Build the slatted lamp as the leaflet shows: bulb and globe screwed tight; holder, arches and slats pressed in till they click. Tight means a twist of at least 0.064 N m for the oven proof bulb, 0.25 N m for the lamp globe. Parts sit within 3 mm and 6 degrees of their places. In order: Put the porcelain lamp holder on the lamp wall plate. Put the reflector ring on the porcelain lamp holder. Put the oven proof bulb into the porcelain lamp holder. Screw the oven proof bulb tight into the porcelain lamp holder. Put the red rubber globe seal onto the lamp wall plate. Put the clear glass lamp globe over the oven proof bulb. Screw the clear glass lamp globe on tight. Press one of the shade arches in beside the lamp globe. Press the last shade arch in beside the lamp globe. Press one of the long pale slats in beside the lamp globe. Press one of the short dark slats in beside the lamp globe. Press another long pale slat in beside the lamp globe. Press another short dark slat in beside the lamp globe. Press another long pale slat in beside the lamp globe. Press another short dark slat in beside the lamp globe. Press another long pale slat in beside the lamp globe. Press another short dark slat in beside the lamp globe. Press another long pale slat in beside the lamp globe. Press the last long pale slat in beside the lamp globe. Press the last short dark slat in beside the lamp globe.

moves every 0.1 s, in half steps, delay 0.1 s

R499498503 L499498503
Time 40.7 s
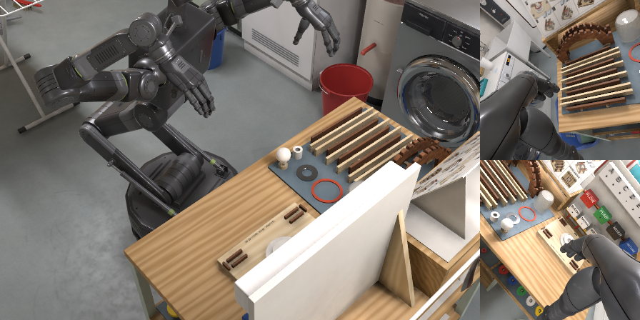C547 R464734526500600500587500450096t515488623i521606624m504606625r487607622l472604602e375725534 L550739591500600500413500550096t515512623i521394624m504394625r487393622l472396602e541732670

R498494504 L498494504
R496482505e495486503 L496482505e493482504
R494468506499500498500e491468508 L494468506499500498500e486464508
R495456508e487450510 L494454506e483450510
R495450508e490442511 L497448507e482446509
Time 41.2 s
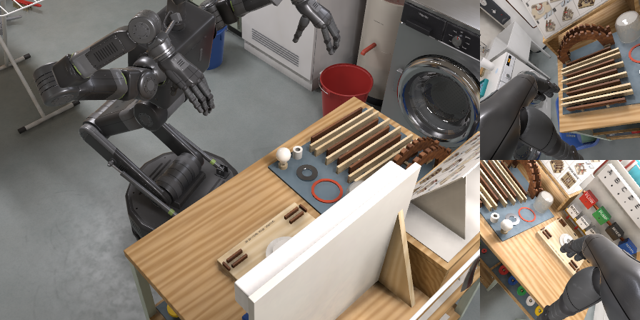C547 R464731526501600500587499450096t515488623i521606624m504606625r487607622l472604602e374722534 L550736591500600500413500550096t515512623i521394624m504394625r487393622l472396602e540728671

R498440504e494434513 L498440504e478440506
R499438503e494434513 L499440503e477440504
R501446502e493438511 L501446502e481444504
R501452502e492442510 L501452502e485448506
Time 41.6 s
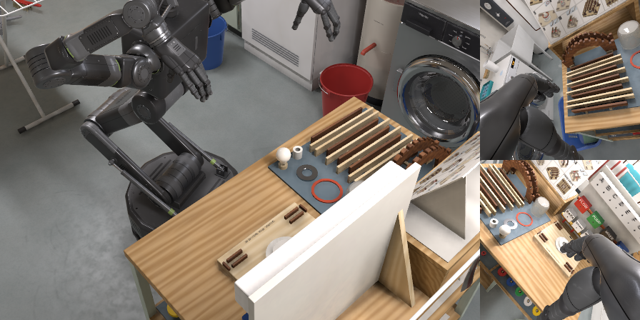C547 R463720527501600500587499450096t515488623i521606624m504606625r487607622l472604602e373710537 L549725592500600500413500550096t515512623i521394624m504394625r487393622l472396602e535717672

R501454502e492444507 L501454502e485450506
R501452502e492444507 L499454503e485448506
R501448502e495442508 L502448503e484446505
R501452502e495444508 L501452502e486450504
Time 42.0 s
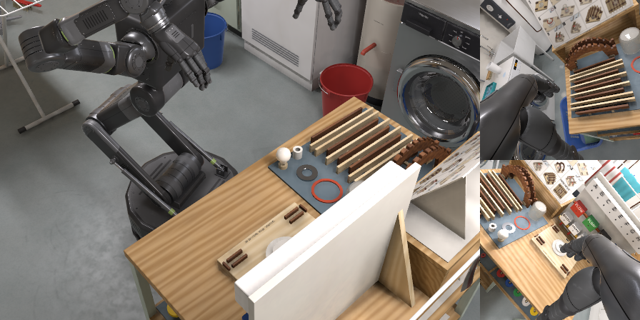C547 R463711527501600500587499450096t515488623i521606624m504606625r487607622l472604602e372698539 L549716592500600500413500550096t515512623i521394624m504394625r487393622l472396602e532706673

R501452502e495446508 L501454502e488452503
R502454503e496448505 L501456502e489454502
R502450503e498448504 L501452502e489450502
R502454503e498448504 L501456502e490452503
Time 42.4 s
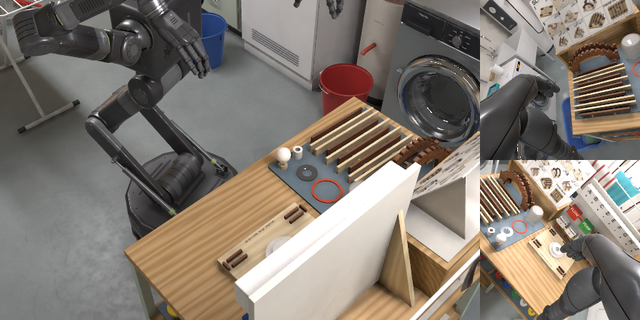C547 R463702526501600500587499450096t515488623i521606624m504606625r487607622l472604602e371687540 L549707592500600500413500550096t515512623i521394624m504394625r487393622l472396602e530696674

R501454502e498448504 L501456502e492452502
R503454501e498448504 L504456502e491452501
R503452501e500448504 L504454502e491450501
R503456501e499450503 L503458501e494454501
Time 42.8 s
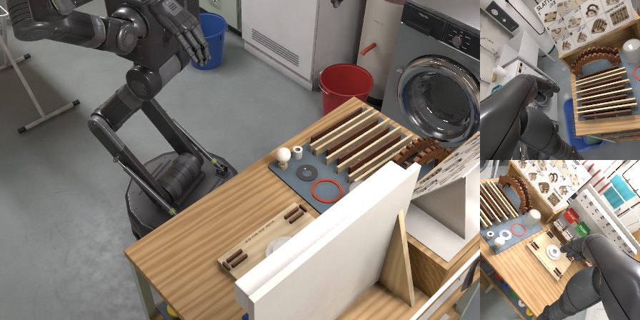C547 R463693526501600500587499450096t515488623i521606624m504606625r487607622l472604602e371677541 L549698592500600500413500549096t515512623i521394624m504394625r487393622l472396602e528687674

R501466502e497456499 L501466502e498458504
R501478502e496468498 L501478502e499468503
Re499484498 L502490503501500502500
R502496503501500502500
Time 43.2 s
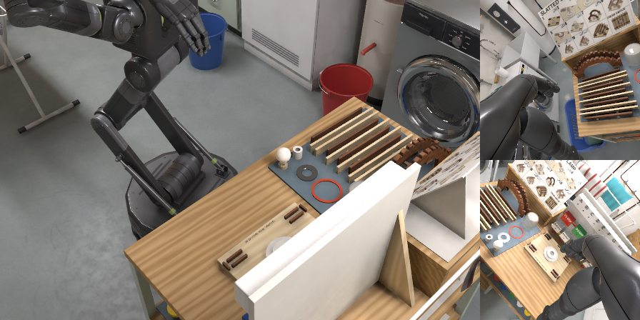C547 R464686526501600500587499450096t515488623i521606624m504606625r487607622l472604602e370668541 L550691591500600500413500549096t515512623i521394624m504394625r487393622l472396602e527678675

hold
hold
hold
hold
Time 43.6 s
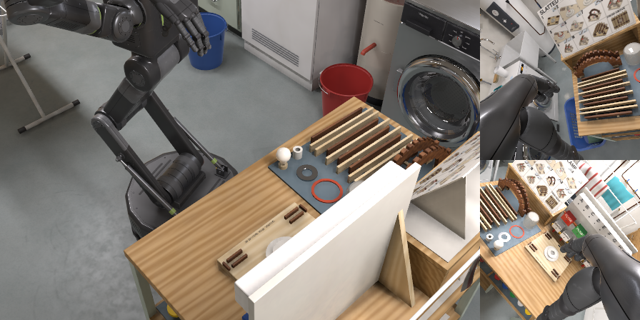C547 R464686526500600500587500450096t515488623i521606624m504606625r487607622l472604602e370667541 L550691591499600500413499550096t515512623i521394624m504394625r487393622l472396602e527678675

B501498497
B505494490
B510487478
B516480466
R501502490500500500500 L501502490500500500500 B520473454
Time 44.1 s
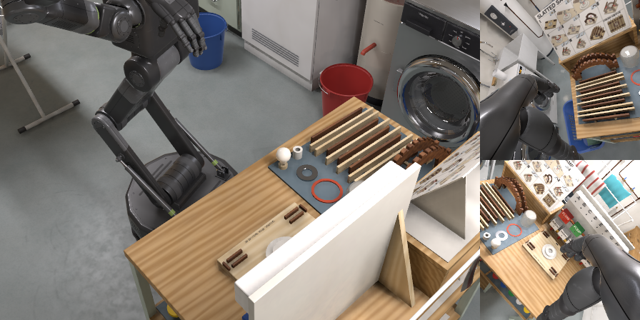C547 R461685523500600500585500447096t515488623i521606624m504606625r487607622l472604602e368667540 L549691586500600500415500552096t515512623i521394624m504394625r487393622l472396602e528678668

B525467445
B528461436
B531457429
B532454424
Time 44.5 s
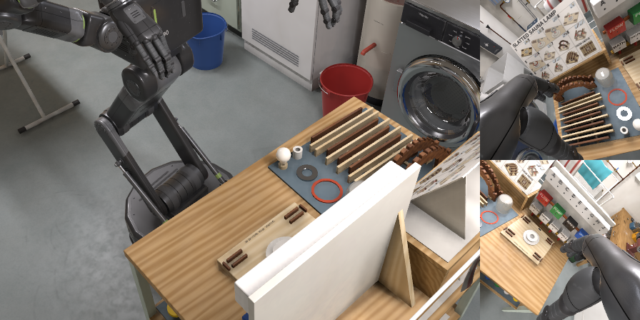C547 R443686502500600500576500435096t515488623i521606624m504606625r487607622l472604602e353667534 L540691551499600500424500565096t515512623i521394624m504394625r487393622l472396602e532678637

B533452421
B534451420
B535450419
L498496504 B534452421
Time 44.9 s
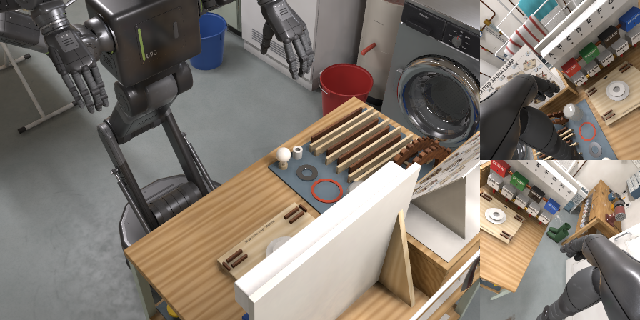C547 R411686478500600500559500420096t515488623i521606624m504606625r487607622l472604602e331667530 L516691503499600500440500580096t515512623i521394624m504394625r487393622l472396602e528678589

B531455425
B529459432
B527463439
R503494510 B523469448
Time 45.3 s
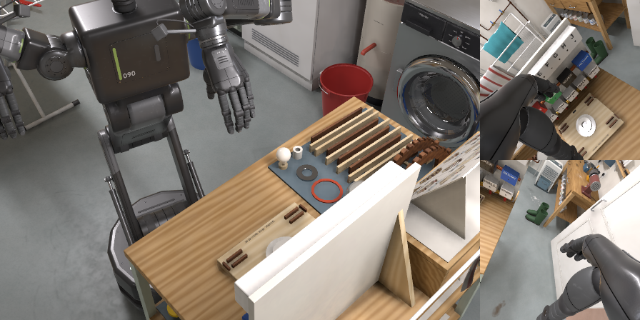C547 R375686462500600500540500409096t515488623i521606624m504606625r487607622l472604602e309667530 L483691464500600501459499591096t515512623i521394624m504394625r487393622l472396602e514678545

B518475458
B514482469
B509489481
hold
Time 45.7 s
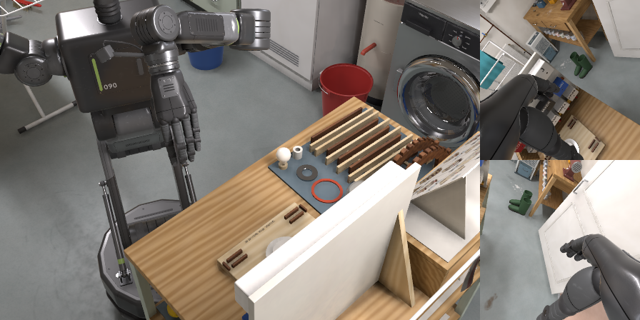C547 R353686457500600500528500404096t515488623i521606624m504606625r487607622l472604602e296667533 L460691445500600500471500596096t515512623i521394624m504394625r487393622l472396602e502678521

hold
hold
hold
hold
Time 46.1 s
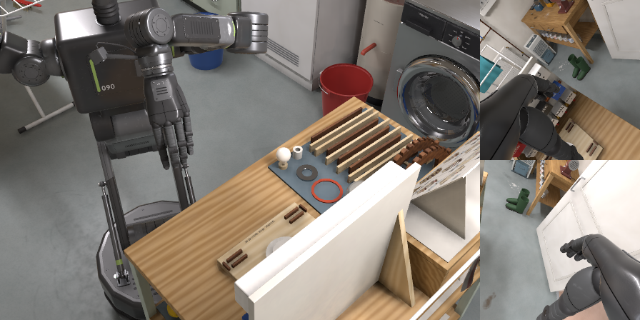C547 R352685457500600500527500404096t515488623i521606624m504606625r487607622l472604602e295667533 L459691444499600500472500596096t515512623i521394624m504394625r487393622l472396602e501678519

hold
hold
hold
hold
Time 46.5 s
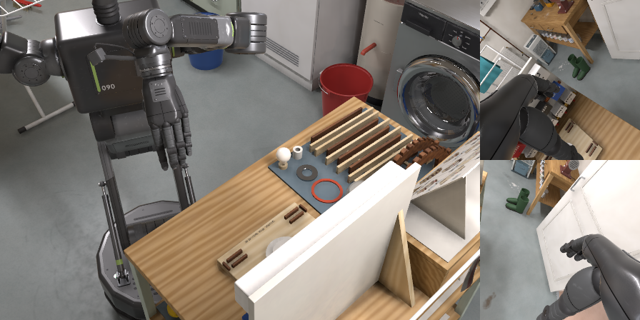C547 R351686456500600500527500404096t515488623i521606624m504606625r487607622l472604602e295667533 L458691443500600500472500596096t515512623i521394624m504394625r487393622l472396602e500678519

hold
R501498502i499500500m500492500r500498500 L501498502
Ri497500500m500470494r500475500l501490505
Ri495500500m501447474r501445484l504460505
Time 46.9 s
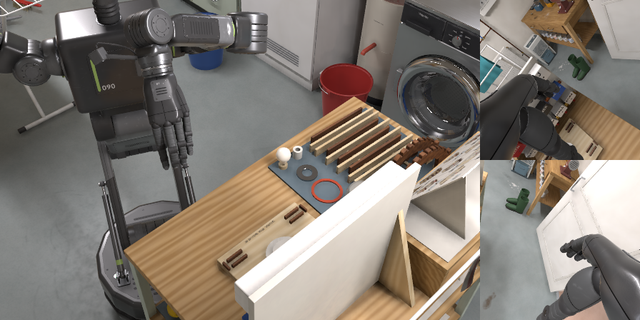C547 R351686457500600500527500404096t515488623i521606624m504604625r487606622l472604602e295667533 L459691443500600500472500596096t515512623i521394624m504394625r487393622l472396602e501678519

Ri495500500m502450454r502442458l507438483
Rm502472458r502464447l506450456
Rr501489464l503478457
Rr501499486l500498478
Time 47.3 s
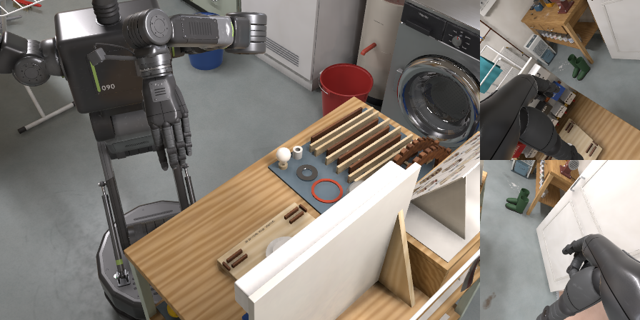C547 R351686456500600500527500404072t515488623i515605624m506545582r489541581l478541586e295667533 L458691443500600500472500596096t515512623i521394624m504394625r487393622l472396602e500678519

Rr501500496l501500494
Rr500500498l501500498
Rm500500499l501500498
R501500502501502497500l500500498
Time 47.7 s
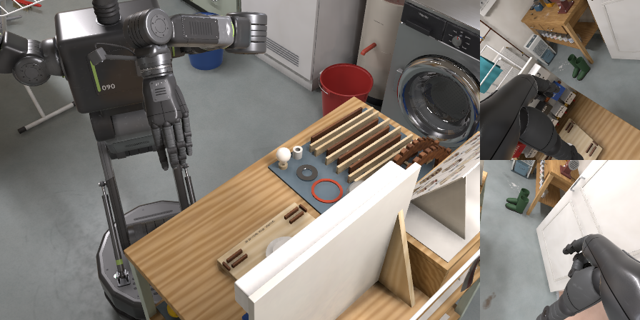C547 R351686457500600500527500404072t515488623i515605624m506544575r490540566l479538562e295667533 L458691443500600500472500596096t515512623i521394624m504394625r487393622l472396602e500678519

R503502501502504492500
R503506501505508485500
R502510499508512479500l500500499
R500514496510516471500e483520503
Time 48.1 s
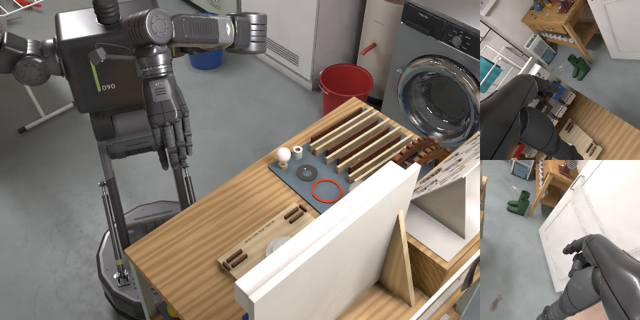C547 R351687456507600502523500403072t515488623i515605624m506544574r490540566l479538561e294668533 L458691443500600500473500596096t515512623i521394624m504394625r487393622l472396602e500678519

R500516496512520465500l500501499e481524504
R501518495515522459500e479530503
R503522493519526454500e477536500
R504522488524530446500e474540499 L502498503
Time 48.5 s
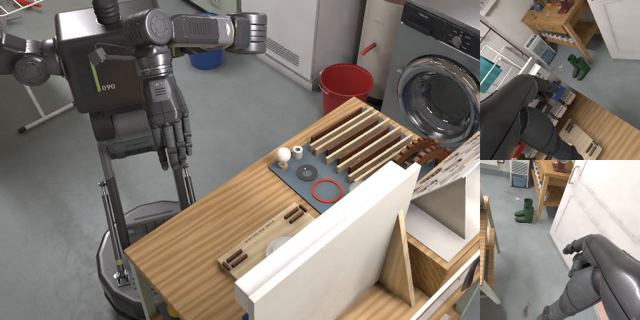C547 R352690455532594508511505401072t515488623i515605624m506544574r490540566l478539560e291673533 L458691443500600500473500596096t515512623i521394624m504394625r487393622l472396602e500678519

R505522485528532441500e473546498
R507524484534534436500e474552495
R509526480539536433500e473560493
R510524478546538428500e473564490
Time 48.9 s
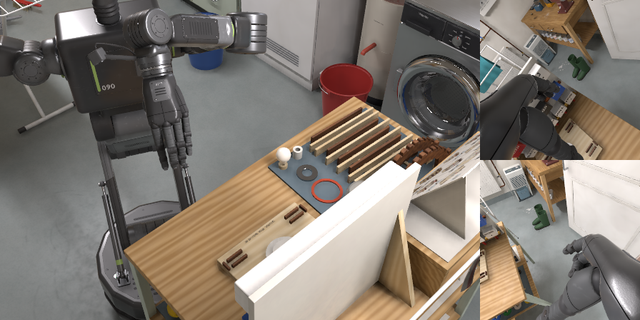C547 R354695452569571514495525403072t515488623i515605624m506544574r490540566l478539560e285682533 L458691443500600500472500596096t515512623i521394624m504394625r487393622l472396602e501678519

R511524472553540424500e475568489
R511526468560540420500e478572487
R513530464566538416500
R516534460574536416500
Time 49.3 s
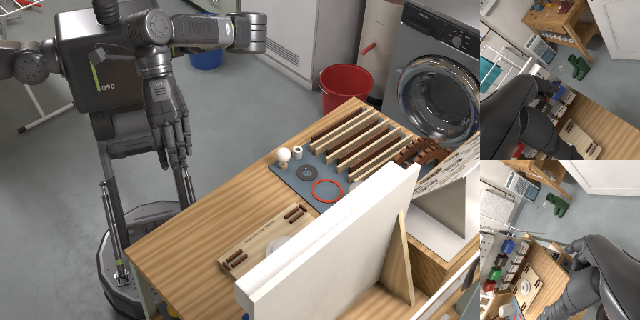C547 R357698446597521508493562422072t515488623i515605624m506544574r490540566l478539560e281695531 L458691443500600500472500596096t515512623i521394624m504394625r487393622l472396602e501678519

R518540456581534414500e493584472
R523546453589530414500e495588473
R531554451596526415500
R539562451603522415500e510582462
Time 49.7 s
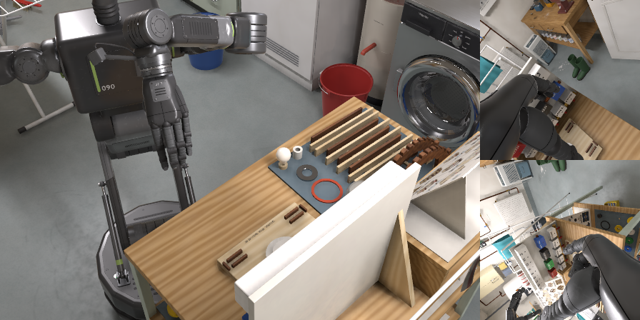C547 R360704436592465482527590465072t515488623i515605624m506544574r490540566l478539560e279711526 L458691443500600500473500596096t515512623i521394624m504394625r487393622l472396602e501678519

R546572452609516417500e518580459
R556574453611512420500e522574459
R565576457612508426500e531572451
R572578461614504430500e536566451
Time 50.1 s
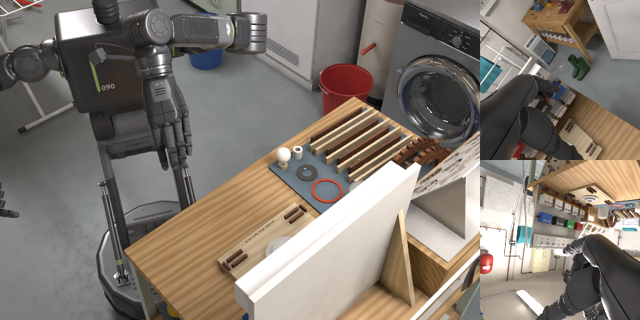C547 R369718424562451439572566521072t515488623i515605624m506544574r490540566l478539560e282727518 L458691443500600500472500596096t515512623i521394624m504394625r487393622l472396602e501678519

R581578468613502432500e540560450
R587574474613500435500e543552451
R594570481612498438500
R597564487609496444500
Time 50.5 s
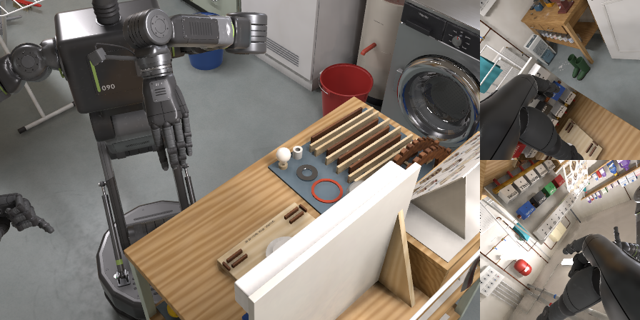C547 R384735416546486412588498547072t515488623i515605624m506544574r490540566l478539560e290740508 L458691443500600500472500596096t515512623i521394624m504394625r487393622l472396602e501678519

R602560495606494448500
R605552500604494452500
R605546507600496457500
R606542514596496459500
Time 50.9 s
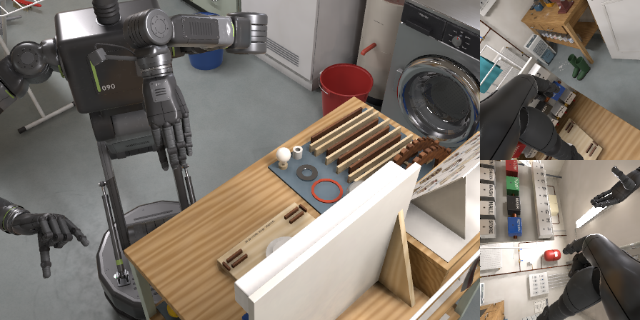C547 R404749415552532421575440526072t515488623i515605624m506544574r490540566l478539560e300745497 L458691443500600500472500596096t515512623i521394624m504394625r487393622l472396602e501678519

R606538521594498462500
R603534525592498466500
R599528529588500471500e559498458
R596526531583502476500
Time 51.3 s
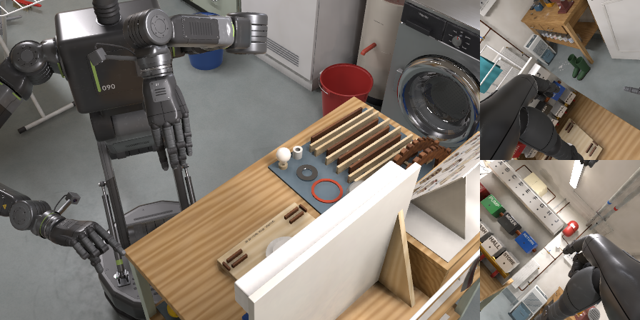C547 R425758420565559452557420480072t515488623i515605624m506544574r490540566l478539560e312748488 L458691443500600500472500596096t515512623i521394624m504394625r487393622l472396602e501678519

R594522532582504477500
R589522536578506482500e557486463
R579522534571508486500e555484467
R572518534566508489500e553480471
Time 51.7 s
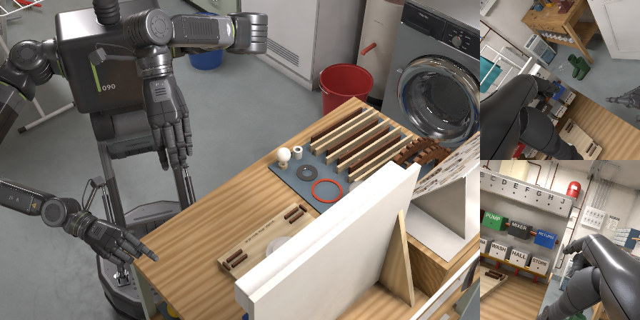C547 R443763427573566485546435439072t515488623i515605624m506544574r490540566l478539560e324746480 L459691443500600500472500596096t515512623i521394624m504394625r487393622l472396602e500678519

R563518532559510490500e550480475
R555516530554512493500e547480477
R549518527548512495500e543480479
R545514524543512498500e541480483
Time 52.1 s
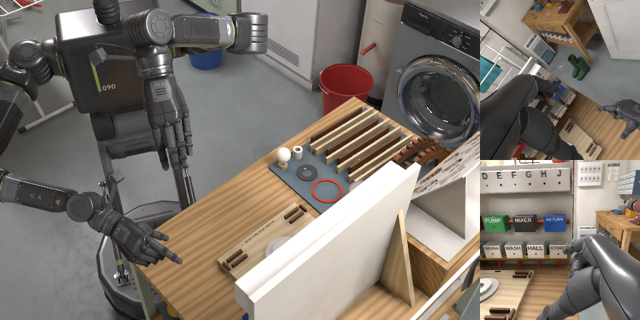C547 R456767434577563506537463415072t515488623i515605624m506544574r490540566l478539560e333743475 L459691443500600500472500596096t515512623i521394624m504394625r487393622l472396602e501678519

R539512523538512498500e540480485
R533512520534512498500e537482487
R526512517528512500500e529482490
R521510515523512500500e527484491
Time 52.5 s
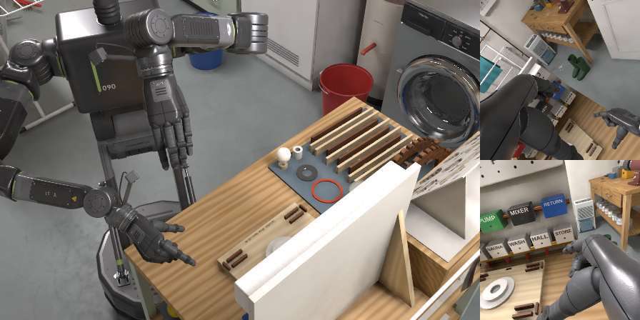C547 R463770438579559515529485405072t515488623i515605624m506544574r490540566l478539560e341739472 L459691443500600500473500596096t515512623i521394624m504394625r487393622l472396602e500678519

R517508513520510502500
R512506509515508502500
R509502507510506501500e514494496
R506500506507504500500e508492498
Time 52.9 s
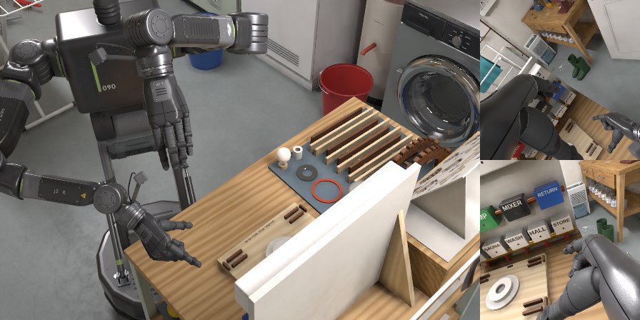C547 R466772440580558517523498403072t515488623i515605624m506544574r490540566l478539560e345737471 L459691443500600500472500596096t515512623i521394624m504394625r487393622l472396602e501678519

Re503494498
hold
hold
hold
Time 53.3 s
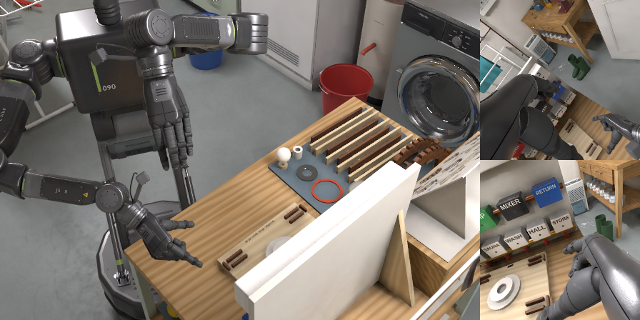C547 R467772440580557518522500402072t515488623i515605624m506544574r490540566l478539560e346736471 L459691443500600500472500596096t515512623i521394624m504394625r487393622l472396602e501678519

R499498503
hold
R499498505
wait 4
Lr500502500
Li501500500m501500500r500520501l501508504
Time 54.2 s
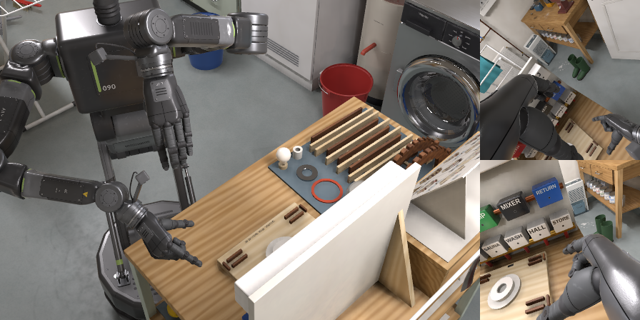C547 R467772440580558518522500402072t515488623i515605624m506544574r490540566l478539560e346736471 L459691443500600500473500596096t515512623i521394624m504394625r487393622l472396602e500678519

Li502500500r501551487l503537506
Li502500500m502500500r502562457l507561486
Lr502540448l506552460
Lr502514464l504525456
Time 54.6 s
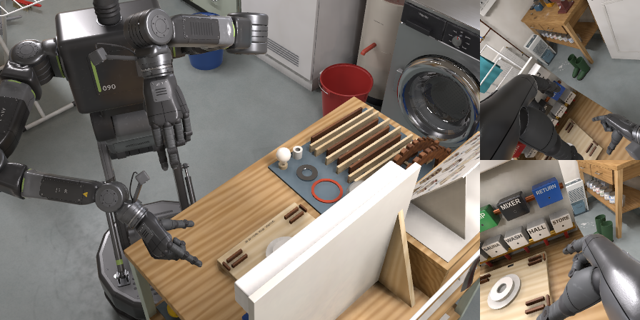C547 R467772440580558518522500402072t515488623i515605624m506544574r490540566l478539560e346736471 L459691443500600500472500596096t515512623i523395624m506394625r489456593l477450599e500678519

Lr501501487
hold
Lr500500498
Lr500500498l501500498
Lr500500498
L499502503499500503500l500500498
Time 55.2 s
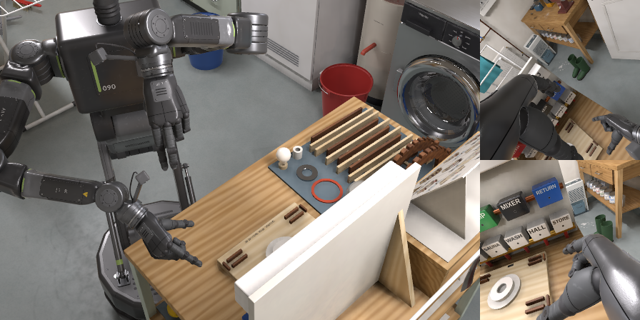C547 R467772440580558518522500402072t515488623i515605624m506544574r490540566l478539560e346736471 L459691443500600500472500596096t515512623i523394624m506394625r490461568l479462562e500678519

L501506502499500510500r500499499e511504503
L500514500500500516500r500499499
L501518502500498523500l500499499e528508511
L499524503500498531500e538514517
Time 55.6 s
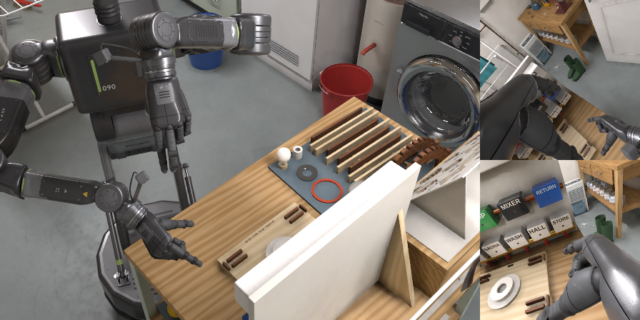C547 R467772440580558518522500402072t515488623i515605624m506544574r490540566l478539560e346736471 L458693443492600500473498596096t515512623i523394624m506394625r490460566l479462560e502679520

L499528505500496539500e547516523
L498534508503494547500e550522526
L497536514507492554500e556524532
L498534520509488562500e560526539
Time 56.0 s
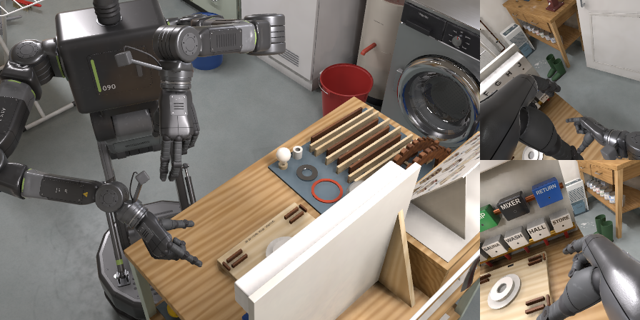C547 R467772440580558518522500402072t515488623i515605624m506544574r490540566l478539560e346736471 L457699444466594500471489595096t515512623i523394624m506394625r490460566l479461560e511682524

L498532524511482570500e564532545
R499498503 L500528528518476580500e567538553
L507522531523472589500e568542560
L517514532527464596500e569546568
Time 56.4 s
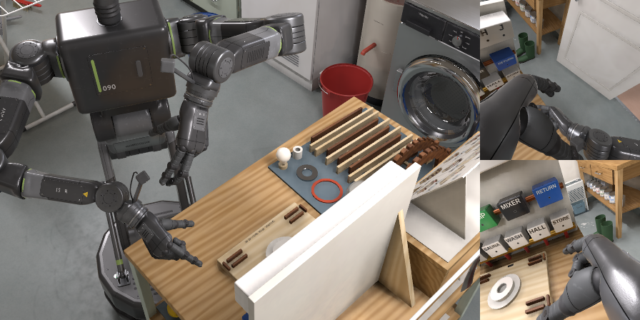C547 R467772441580558518522500402072t515488623i515605624m506544574r490540566l478539560e346737471 L455705448425566501470466589096t515512623i523394624m506394625r490460566l479461560e523688532

L530508531534458603500e568552578
L547506528540450609500e561550587
L569506522545444615500e556554594
L591510520550438619500e550554603
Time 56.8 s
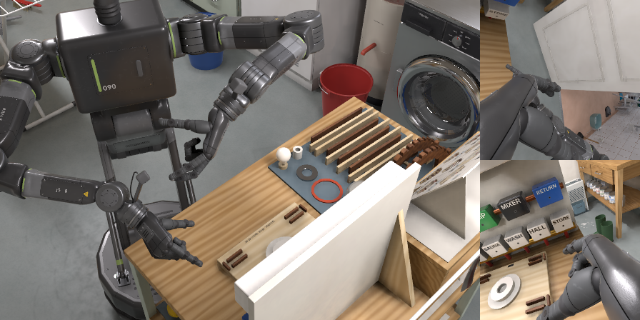C547 R467772441580558518522500402072t515488623i515605624m506544574r490540566l478539560e346736471 L461705453402504481484429569096t515512623i523394624m506394625r490460566l479461560e536697547

L616524519553432624500e541556608
L638546520557426627500e533554613
L657576530561420629500
L664606549563416630500
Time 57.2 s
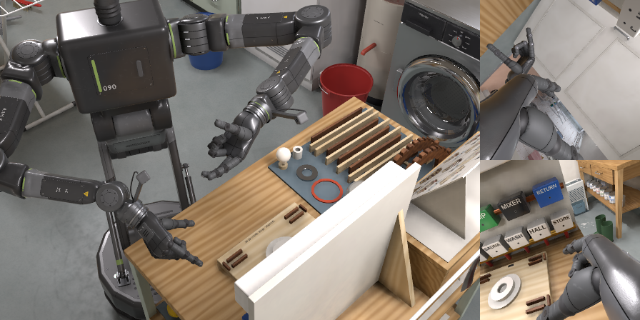C547 R467772441580558518522500402072t515488623i515605624m506544574r490540566l478539560e346737471 L486709454446451432529413540096t515512623i523394624m506394625r490460566l479461560e545707568

L662638573565412629500
L649662602563408625500
L632670628560406620500
L615658646552408611500
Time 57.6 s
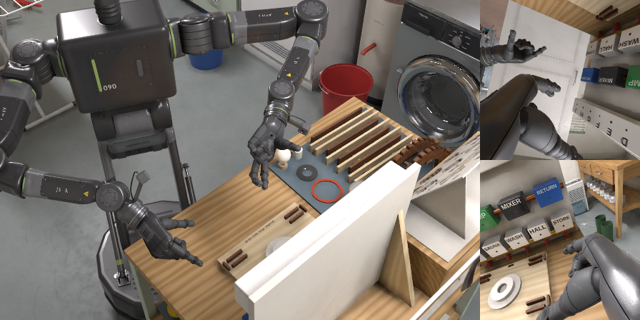C547 R467772441580558518522500402072t515488623i515605624m506544574r490540566l478539560e346736471 L521738469534479408572443540096t515512623i523394624m506394625r490460566l479461560e545717592

L599628650540408606500e462534611
L586596644527408600500e456538606
L572572636516410597500
L556560629509412593500
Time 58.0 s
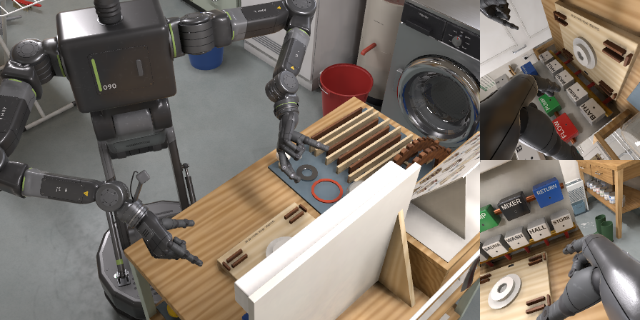C547 R467772441580558518522500402072t515488623i515605624m506544574r490540566l478539560e346736471 L542765499574542447564481575096t515512623i523394624m506394625r490460566l479461560e538725615

L535550621503416587500e444536578
L514544610502422581500e445534568
L498538599498428575500e444534559
L487534587499436568500e448526550
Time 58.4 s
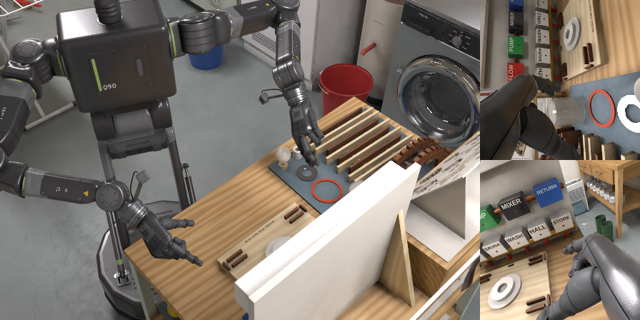C547 R467772441580558518522500402072t515488623i515605624m506544574r490540566l478539560e346736471 L548777524554583486518505598096t515512623i523394624m506394625r490460566l479461560e527732631

L480528575499444561500e449528544
L475522564500452554500e454522537
L474516550499460545500e459522529
L474512539499466538500
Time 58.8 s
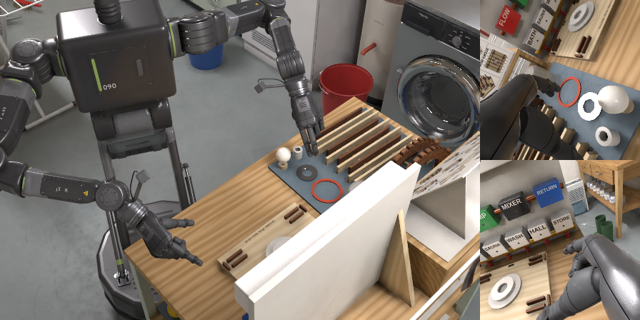C547 R467772441580558518522500402072t515488623i515605624m506544574r490540566l478539560e346736471 L543784540519598499478506597096t515512623i523394624m506394625r490460566l479461560e517737640

L480508528500474528500
L483506519501482521500
L490502511501490513500
L493500504e495506503
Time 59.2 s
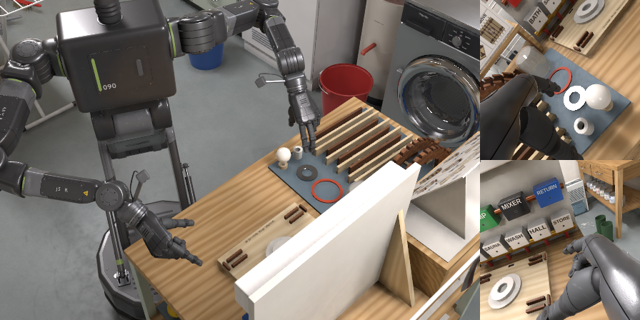C547 R467772441580558518522500402072t515488623i515605624m506544574r490540566l478539560e346736471 L538786545501600500462501593096t515512623i523394624m506394625r490460566l479461560e512739644

hold
hold
L499498498
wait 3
L498496497
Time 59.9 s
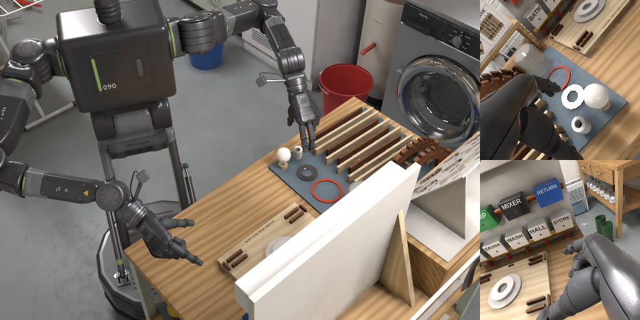C547 R467772441580558518522500402072t515488623i515605624m506544574r490540566l478539560e346736471 L538786546499600500461500592096t515512623i523394624m506394625r490460566l479461560e511740644

hold
hold
L497498499500498500500
hold
